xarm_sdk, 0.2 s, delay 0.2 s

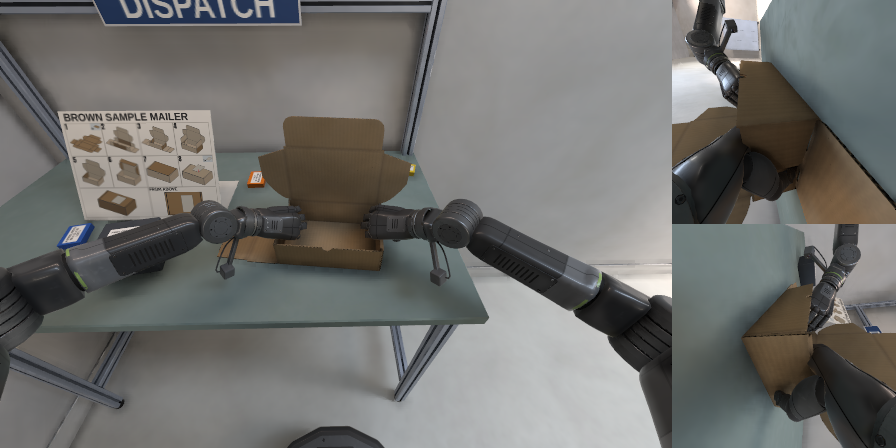R 551 -115 27, 66 3 -75, 4 100 8, 4, tips 14 37 123, 21 56 123, 4 57 123, -12 58 120, -27 59 109. L 576 99 20, 74 -13 -66, 16 99 -2, 0, tips 16 -33 122, 21 -46 124, 5 -45 122, -12 -45 120, -28 -49 109. Base. Head -1 42. Camera 89 -2 507, 72 -1 -70, -1 -100 0
right.set_servo_cartesian([551.0, -114.6, 27.1, 173.9, 41.2, 173.8])
right.set_gripper_position(39)
right.move_thumb(14.3, 36.7, 122.6)
right.move_index(21.0, 55.6, 123.3)
right.move_middle(4.2, 56.6, 123.0)
right.move_ring(-12.3, 57.6, 120.4)
right.move_little(-27.3, 58.7, 109.0)
left.set_servo_cartesian([576.0, 99.3, 19.9, -178.6, 48.8, 171.8])
left.set_gripper_position(0)
left.move_thumb(15.7, -33.3, 122.4)
left.move_index(21.2, -46.4, 124.3)
left.move_middle(4.8, -45.3, 122.0)
left.move_ring(-11.8, -45.2, 119.9)
left.move_little(-27.7, -49.3, 108.8)
base.move(0.0, 0.0, 0.0)
head.move(-0.8, 42.1)

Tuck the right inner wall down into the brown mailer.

right.set_servo_cartesian([557.9, -115.1, 22.0, 160.6, 43.4, 174.3])
right.set_gripper_position(0)
right.move_thumb(17.6, 54.0, 116.0)
right.move_index(20.0, 49.6, 121.3)
right.move_middle(4.2, 55.6, 123.0)
right.move_ring(-12.3, 57.0, 120.2)
right.move_little(-27.2, 59.1, 109.0)
left.set_servo_cartesian([572.4, 99.0, 5.1, -178.1, 49.2, 171.3])
left.set_gripper_position(2)
left.move_thumb(18.6, -56.4, 113.5)
left.move_index(18.8, -32.8, 118.1)
left.move_middle(4.9, -43.1, 120.9)
left.move_ring(-11.7, -45.0, 119.8)
left.move_little(-27.7, -49.2, 108.7)
base.move(0.0, 0.1, 0.0)
head.move(-0.9, 42.1)
